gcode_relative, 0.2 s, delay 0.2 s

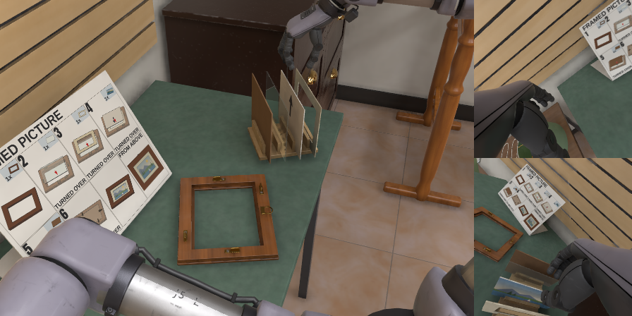R 465 -467 1095, 0 0 -100, 95 30 0, 28, tips 15 25 125, 22 68 126, 5 69 125, -13 69 122, -33 70 109. L 592 425 1119, 0 0 -100, -100 0 0, 96, tips 15 12 123, 26 -105 124, 5 -106 125, -16 -106 122, -40 -102 103. Camera 247 604 1667, 26 -74 -62, -94 -33 -1

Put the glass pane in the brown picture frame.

T1 G91 G1 X13.2 Y1.9 Z-5.7 A0.1 B0.0 C3.3 S21.3
T1 M100 (thumb) 0.1 0.1 0.0
T1 M100 (index) 0.5 0.2 -1.0
T1 M100 (middle) 0.0 -2.4 0.0
